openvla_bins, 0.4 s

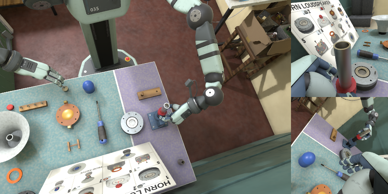R -355 -70 638, -10 35 93, 99 13 6, 81, tips 13 -10 103, 18 89 104, 3 89 105, -11 90 102. L 71 63 710, -66 -5 75, 44 -83 34, 19, tips 13 -16 104, 13 -58 105, 6 -38 53, -9 -36 47. Base. Camera 807, 10 -34 -93

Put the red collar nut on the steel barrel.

128 128 128 128 128 128 255 128 128 128 128 128 128 128 128 128 128 128 128 128 128 128 128 129 131 13 128 128 128 128 128 128 128 128 128 128 128 128 128 128 128
